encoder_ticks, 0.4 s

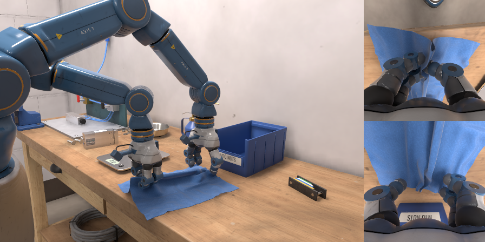R joints 27 49 -35 80 18 42 -100, 384 -573 52, -1 -1 -100, 77 64 -1, 61, tips 0 -43 116, 15 41 117, -15 41 118. L joints -54 102 39 37 -55 70 -52, 264 -412 48, 1 -3 -100, 72 69 -1, 0, tips 0 8 110, 16 -7 112, -16 -8 113. Torso joints 287. Camera -481 -541 385, 97 4 -23, 4 -100 0
2358,2608,1650,2958,2254,2526,909,61,0,-43,116,15,41,117,-15,41,118,1435,3205,2488,2472,1424,2840,1459,0,0,8,110,16,-7,112,-16,-8,113,287

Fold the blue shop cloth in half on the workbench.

2361,2614,1651,2954,2257,2524,913,53,0,-37,116,15,36,117,-15,35,117,1435,3206,2488,2471,1424,2841,1458,0,0,2,106,15,-2,110,-16,-2,110,287
